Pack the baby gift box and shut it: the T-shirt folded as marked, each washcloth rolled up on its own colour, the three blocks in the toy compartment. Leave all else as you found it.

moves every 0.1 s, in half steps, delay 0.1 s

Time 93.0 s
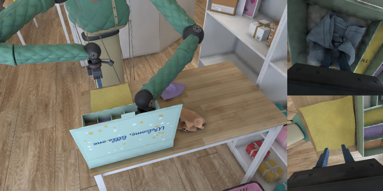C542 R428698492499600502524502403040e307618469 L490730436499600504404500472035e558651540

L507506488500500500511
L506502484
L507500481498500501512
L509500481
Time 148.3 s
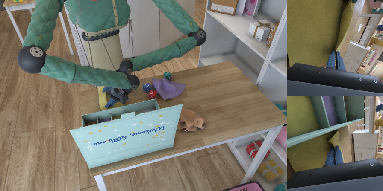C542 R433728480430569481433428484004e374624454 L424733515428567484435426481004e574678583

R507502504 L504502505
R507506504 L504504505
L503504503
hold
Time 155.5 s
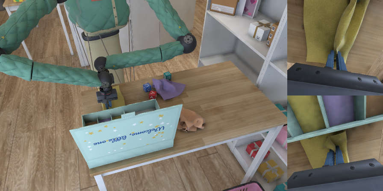C542 R433733479499600500403499476006e326625462 L428736517495600503404497472009e551666544

L499502502
R499498502500498500490
hold
hold
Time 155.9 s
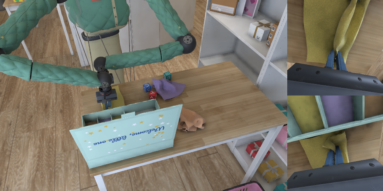C542 R432733479499600500403499476005e326625462 L428736516496600503404497472008e551666544

hold
R499492502495500512500 L499492502497500511500
R497484503492500523500 L497484503494500522500e536502532
R497480503491500527500 L496482501491500527500e540504539
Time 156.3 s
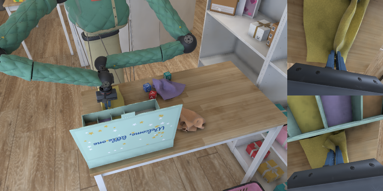C542 R432732479494600498403493475005e327625461 L427735516490600502404491472007e552667545

R494480502494500529500 L494480500492500529500e539508541
R489480499492500529500 L490480501492500529500
R485482498492500529500 L483480499492500529500
R479482498492500531500e556490486 L476482496492500529500
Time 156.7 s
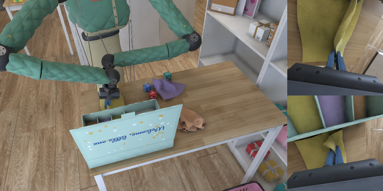C542 R431728479473596493407472477005e338622457 L425732516470595496408470473007e560668554

R478482496492500529500e551490488 L474486495493500527500
R487486497493500519500e535494492 L482488497495500518500
Re518500497
hold
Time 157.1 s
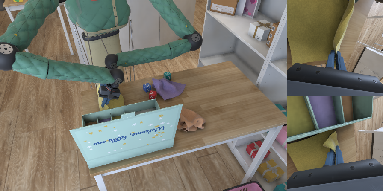C542 R427725478458590488412457478005e346620455 L421729515455589492414455475007e563672561

hold
hold
hold
R503498503501500502500 L503498503
L505498503
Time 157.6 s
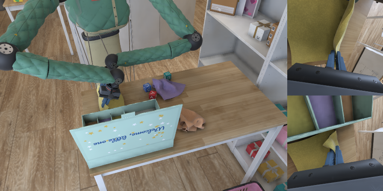C542 R428725478458590489412457478005e347620455 L421730515455589492414455475007e563672561

R503498503 L503498503
hold
hold
hold
R481496497497500511500 L481498497497500511500
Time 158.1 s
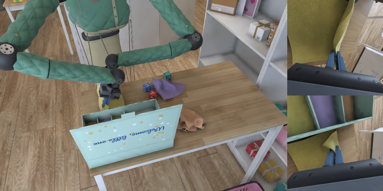C542 R428725478458590489413457478005e347620455 L421730515455589492414455475007e564672561

R462496492493500521500 L462498492493500521500
R460498490491500527500 L462500492492500525500
R469498494491500527500 L469498494492500525500e501522525
R481498497493500527500 L479500498493500527500e508518529
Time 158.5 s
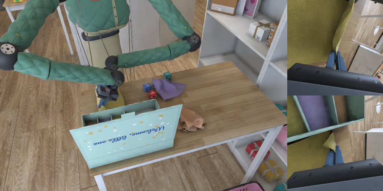C542 R421725477445582485420443480005e351620454 L414730513443581489422442477006e562678566

R489498499492500525500 L485500498492500525500e511516532
R498504499495500518500 L496504501493498519500e512512528
R503510503497500511500 L503510503495498512500
R505512505496500509500 L507514504498500509500
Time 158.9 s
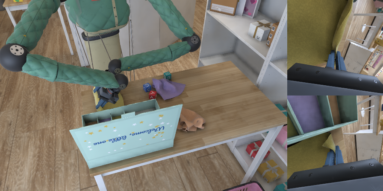C542 R420726476434573482429432483005e357621454 L411730512432572485431430480006e564681571

R508512506498500507500 L507512504500500506500
R510510506498500507500 L510510506499500504500
R510506506 L510506506
R512502505 L512506507499500502500
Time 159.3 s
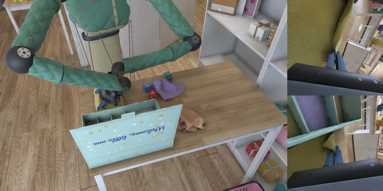C542 R421729477430569481433428484005e363624454 L413733512428568484435427480006e566682575

R512500505 L510504507
R507498504499500502500 L506500507
hold
L501498502
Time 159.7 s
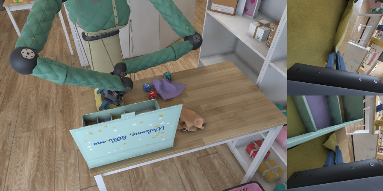C542 R424730477430568481433427484005e365626454 L415735513428567484436426481006e567682577

hold
hold
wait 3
R500496500
hold
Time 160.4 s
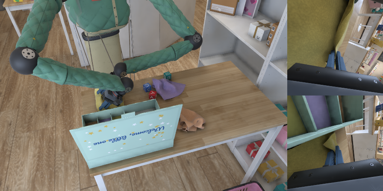C542 R424730477430568481433427484005e365626454 L415735513428567484436426481006e567681577

hold
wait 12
L499496502500500500504
L497494503500500500515
L496492501
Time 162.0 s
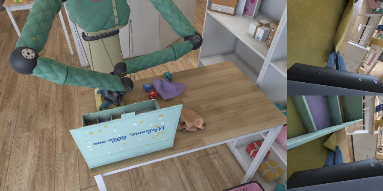C542 R424730477430568481433427484005e365626454 L415734513428567484436426481017e567681577

L501496502
L512496505501500498500
L524496510502500493500
L526496511502500491500
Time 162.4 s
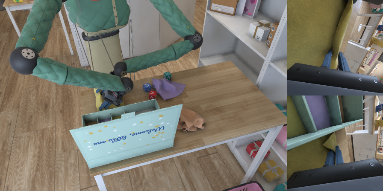C542 R424730477430568481433427484005e365626454 L417733514429569485434428480021e569680577

L524496510502500491500
L517494508502502491500
L510492506503502489500
R499498502 L505488503507500479500
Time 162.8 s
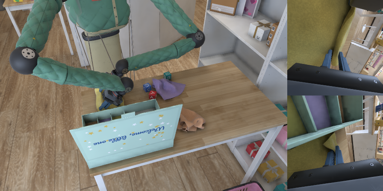C542 R424730477430568481433427484005e365625454 L421733515434574486429433479021e571677576

L501484502508500471500
L499478502509500466500e473468427
L499474502509500464500e467462420
L501476502509500464500e463462421
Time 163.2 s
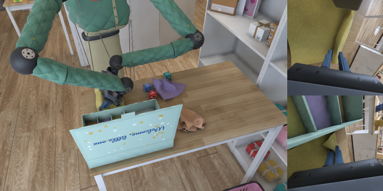C542 R424730477430568481433427484005e365626454 L422729515450586491417450476021e567674567

R501496502500500500500 L499482502509500466500
L497490503511500466500
L494494502509500466507
L489496499508500469500
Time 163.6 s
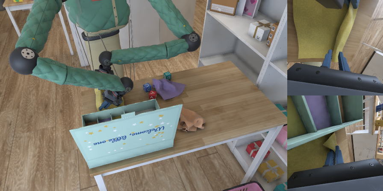C542 R424730477430569481433427484005e365625454 L422727515473596497407474473021e558667551

L483498499508500471500
L476500496510500468500e427478433
L473502493510500468505
L469502492508500469500
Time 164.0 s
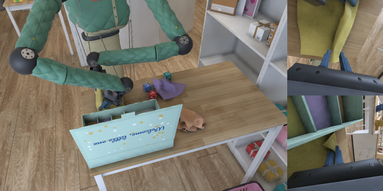C542 R424730477430569481433427484005e365625454 L417727513499600505404500472033e539662534

L469502494507500473500
L481498499504500484500
L494496502502500493500
L503498503
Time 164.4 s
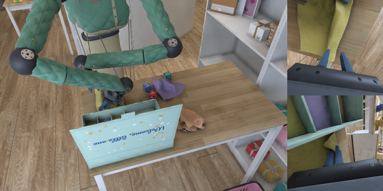C542 R423730477430569481433427484005e366625454 L413727512512599508405514472033e529661528

L503498503
hold
R499498502
hold
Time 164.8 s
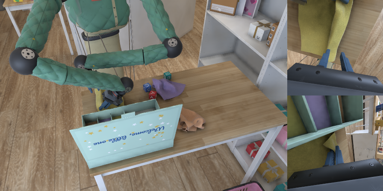C542 R424730477430569481433427484005e366625454 L413727513512599508405514472033e528661528

L499496502
hold
L501498502
hold
hold
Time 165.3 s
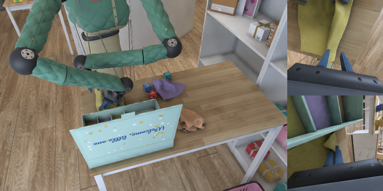C542 R424730477430569481433427484005e365625454 L413727512512599508405514472033e528661528

R503498503 L503512503499500498500
L503526503501500496496
R505498505 L503530503502500493500
R505496505 L501526502502500493500
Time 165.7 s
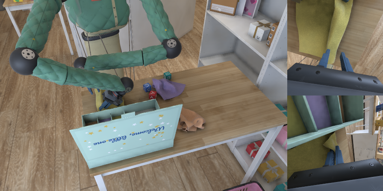C542 R424730477430569481433427484005e366626454 L413731512515599509405517472029e527662528

R505496503 L501520502
R505494503500500500514 L501516502e498500499
R503494503500500500506 L501514504
R499492502500500500517 L501510504
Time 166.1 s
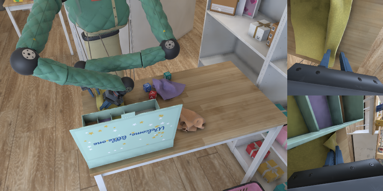C542 R425729477430569481433428484011e366626454 L413736512517598510406519472029e525664528

R496492501 L501506504
R501492502e506494498
R512494505501500498500
R521494509502500493500
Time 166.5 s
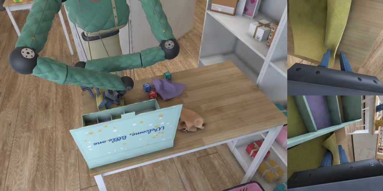C542 R425728477430569481433428484022e366625454 L413737512517598510406519472029e525664528

R524496510502500491500
R523494508502500491500
R519494507502500491500
R512492505503500489500
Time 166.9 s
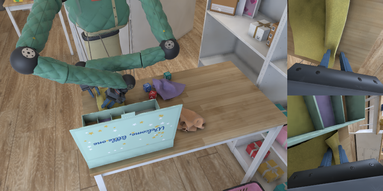C542 R429728479435574482429432483022e367625454 L413737512517598510406519472029e525664528

R505490505505500480500
R501484504508500471500
R501478502509500466500
R500474500509500466500
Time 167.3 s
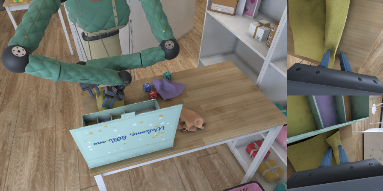C542 R430726479448584486418446480022e359623454 L413737512517598510406519472029e525664528

R500478500509500466500
R501484502509500466500e419490514
R499490502509500466500e417490517
R494494502508500469506
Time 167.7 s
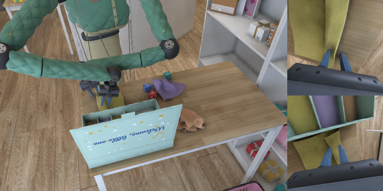C542 R429723478471595492408470477022e341619456 L413737512517598510406520472029e525664528

R487498499508500471500
R482500497510500468500
R476500494508500469500
R469498494508500471506
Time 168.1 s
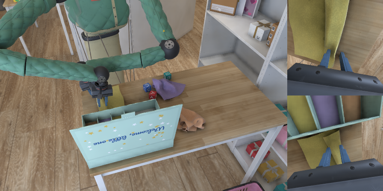C542 R425723477494600499403494476028e322619462 L413737512517598510406519472029e525664528

R467500495508500471500
R467502493508500471500
R478502496505500482500
hold
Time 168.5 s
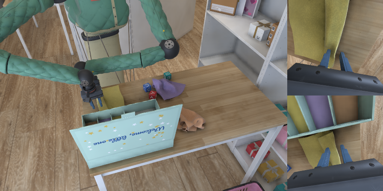C542 R418725475514599504404515476034e302618471 L413737512518598510406520472029e525664528

hold
hold
hold
R506512507499500498500e512502492
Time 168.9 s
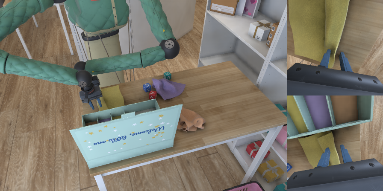C542 R418725475515599505404516476034e300618473 L413737512517598510406519472029e525664528

R512526507e520514490
R514530506499500498500e521520492
R512526505
R507520504
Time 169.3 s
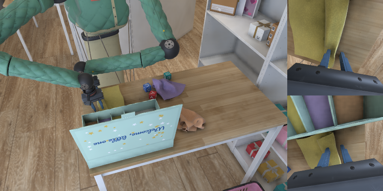C542 R420730476517598505405517476034e302620472 L413737512517598510406519472029e525664528

R501516504
R501512502
R501510502500500500493 L501504504500500500494
R505504503 L503504503
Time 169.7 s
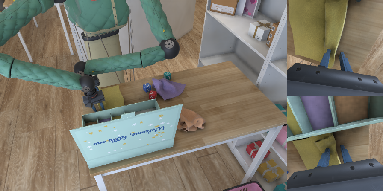C542 R420734476517598505405518476034e304623471 L413737512517598510406520472029e525664528

R507502504500500500486 L507502504499500502492
R507502504 L507502504499500502500
R507502504500500500490 L507502504500500500494
R507500504500500500490 L509502504500500500500
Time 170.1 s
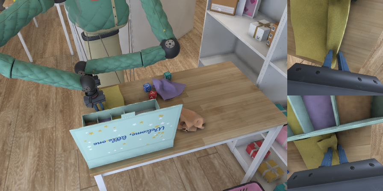C542 R421734476517598505405518476012e305623471 L414737513518598509406520473013e526663528

R507502504500500500495 L507504504501500502494
R510502506 L508504506
R508504506 L510504506
R507506504
